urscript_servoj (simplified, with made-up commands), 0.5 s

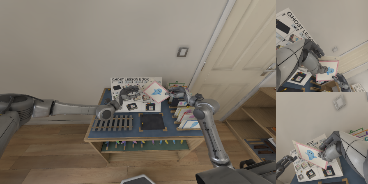R joints -4 25 13 137 49 -56 62, 546 -304 1061, 45 82 -35, 89 -44 11, 0, tips 17 43 133, 25 55 135, 7 53 135, -12 53 132. L joints 73 42 -102 100 -71 -43 -116, 574 -104 1086, -4 -99 10, -100 4 0, 43, tips 14 -21 134, 25 -80 135, 6 -80 135, -11 -81 131. Torso joints 770. Base. Head -12 41. Camera 137 -18 1476, 73 -15 -66, -20 -98 0
right: servoj([-0.0722, 0.4391, 0.2234, 2.3906, 0.8559, -0.9769, 1.0797])
right: rq_move(255)
right: set_thumb([0.017, 0.043, 0.133])
right: set_index([0.025, 0.055, 0.135])
right: set_middle([0.007, 0.053, 0.135])
right: set_ring([-0.012, 0.053, 0.132])
left: servoj([1.2661, 0.7330, -1.7784, 1.7488, -1.2381, -0.7548, -2.0189])
left: rq_move(149)
left: set_thumb([0.014, -0.021, 0.134])
left: set_index([0.025, -0.080, 0.135])
left: set_middle([0.006, -0.080, 0.135])
left: set_ring([-0.011, -0.081, 0.131])
set_torso([0.770])
set_base([0.000, 0.000, 0.0000])
set_head([-0.2053, 0.7238])

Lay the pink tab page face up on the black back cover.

right: servoj([-0.0432, 0.5309, 0.2774, 2.2740, 1.2426, -0.8764, 0.9344])
right: set_thumb([0.010, 0.062, 0.126])
right: set_index([0.022, 0.042, 0.129])
right: set_middle([0.006, 0.048, 0.132])
right: set_ring([-0.012, 0.050, 0.131])
left: set_thumb([0.013, -0.021, 0.134])
left: set_middle([0.006, -0.081, 0.135])
set_base([0.000, 0.000, 0.0004])
